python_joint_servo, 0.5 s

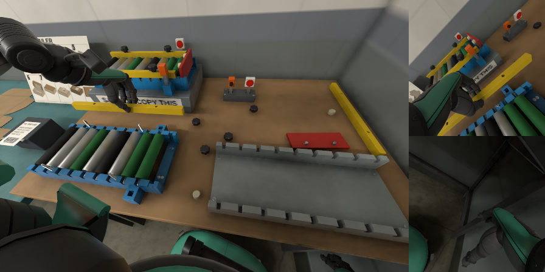R joints -49 12 11 125 19 -30 -3, 224 -289 603, 0 0 -100, 100 0 0, 96, tips 15 -12 123, 21 106 124, 4 106 125, -13 107 122, -28 104 102. L joints 101 117 -78 140 80 -68 34, 366 392 986, 0 0 -100, -99 -14 0, 10, tips 17 -35 124, 22 -60 125, 5 -58 125, -13 -56 122, -28 -56 109. Torso joints 207. Base. Head 24 42. Camera 148 34 1249, 56 30 -77, 40 -91 -7
right.servo_j([-0.863, 0.208, 0.185, 2.183, 0.327, -0.529, -0.058])
right.gripper.move(0.096)
right.move_thumb(0.015, -0.012, 0.123)
right.move_index(0.021, 0.106, 0.124)
right.move_middle(0.004, 0.106, 0.125)
right.move_ring(-0.013, 0.107, 0.122)
right.move_little(-0.028, 0.104, 0.102)
left.servo_j([1.769, 2.038, -1.365, 2.437, 1.396, -1.180, 0.589])
left.gripper.move(0.010)
left.move_thumb(0.017, -0.035, 0.124)
left.move_index(0.022, -0.060, 0.125)
left.move_middle(0.005, -0.058, 0.125)
left.move_ring(-0.013, -0.056, 0.122)
left.move_little(-0.028, -0.056, 0.109)
torso.move(0.207)
base.move(0.000, 0.000, 0.000)
head.move(0.419, 0.732)

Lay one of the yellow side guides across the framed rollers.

right.servo_j([-0.866, 0.208, 0.188, 2.191, 0.327, -0.531, -0.058])
left.servo_j([1.779, 2.255, -1.428, 2.375, 1.499, -1.086, 0.296])
left.gripper.move(0.000)
left.move_thumb(0.015, -0.064, 0.111)
left.move_index(0.020, -0.041, 0.117)
left.move_middle(0.004, -0.051, 0.122)
left.move_ring(-0.012, -0.051, 0.119)
torso.move(0.205)
head.move(0.417, 0.731)
